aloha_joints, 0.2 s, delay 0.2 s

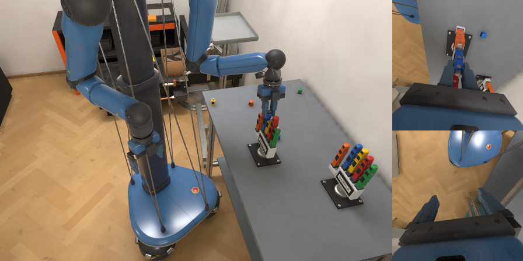R joints -5 -37 138 0 -100 5, 208 -206 989, 0 0 -100, 0 100 0, 94. L joints 23 -14 126 10 -105 -51, 355 292 1010, 18 -10 -98, 51 86 0, 23. Torso joints 839. Base. Camera 762 -500 1770, -50 48 -72, 68 73 1
[0.400, -0.243, 2.202, 0.173, -1.828, -0.883, 0.24, -0.080, -0.647, 2.401, 0.000, -1.754, 0.080, 1.00, 0.839, 0.000, 0.000, 0.000]

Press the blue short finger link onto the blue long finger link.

[0.391, -0.243, 2.181, 0.172, -1.808, -0.878, 0.00, -0.075, -0.644, 2.400, 0.000, -1.758, 0.075, 1.00, 0.838, 0.000, 0.000, 0.000]
